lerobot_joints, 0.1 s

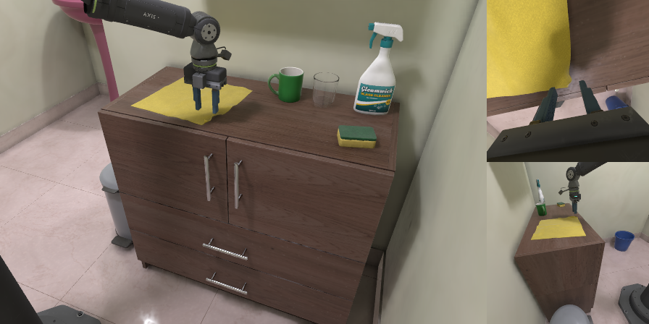R joints 40 58 53 1 70 -39, 560 -443 566, 0 1 -100, -1 -100 -1, 45. Camera -261 -879 1042, 75 29 -59, 36 -93 0
{"j1.pos": 39.5, "j2.pos": 57.8, "j3.pos": 53.4, "j4.pos": 0.5, "j5.pos": 69.5, "j6.pos": -39.1, "grip.pos": 41}

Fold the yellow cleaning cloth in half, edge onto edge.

{"j1.pos": 39.8, "j2.pos": 57.7, "j3.pos": 54.6, "j4.pos": 0.9, "j5.pos": 68.2, "j6.pos": -30.8, "grip.pos": 38}
